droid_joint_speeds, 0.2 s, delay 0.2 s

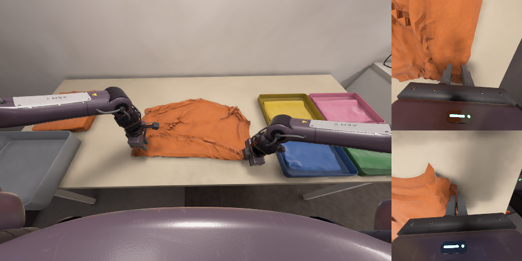R joints 88 59 -121 115 -54 -22 47, 407 -257 15, 17 1 -99, -98 -6 -17, 4. L joints 95 50 -119 103 -65 -2 52, 453 235 61, 0 0 -100, -100 0 0, 22. Torso joints 748. Base. Head 0 55. Camera 126 -15 652, 57 1 -82, 0 -100 -1

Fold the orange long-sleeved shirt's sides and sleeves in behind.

[0.05, -0.30, 0.12, -0.43, -0.42, 0.66, 0.08, 0.95, 0.00, 0.00, 0.00, 0.00, 0.00, 0.00, 0.00, 0.80, 0.001, 0.000, 0.000, 0.00, 0.00, 0.00]
